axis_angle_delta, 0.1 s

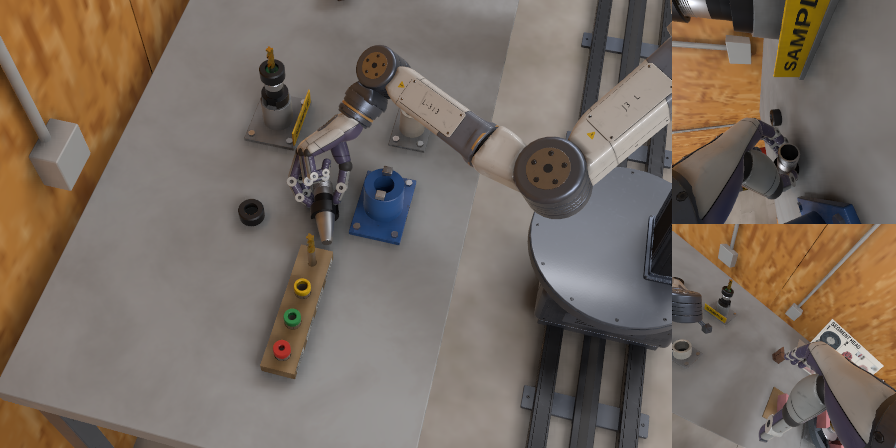R 450 37 298, 0 0 -100, 100 0 0, 96, tips 15 -12 123, 21 106 124, 4 106 125, -13 107 122, -28 104 102. L 608 453 26, -22 70 -68, -96 -29 1, 27, tips 16 -27 124, 24 -65 125, 6 -71 125, -10 -40 64, -21 -39 58. Camera 367 1176 1184, 15 -50 -85, -97 -26 -2

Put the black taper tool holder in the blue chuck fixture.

right position: 0.0 0.0 0.0
left position: 0.0 0.0 0.2; gripper: 1.1; thumb: 0.1 -2.1 -0.7; index: -0.2 1.2 -0.4; middle: 0.0 1.3 -0.5; ring: 0.0 0.0 -0.3; little: 0.1 -0.1 -0.2
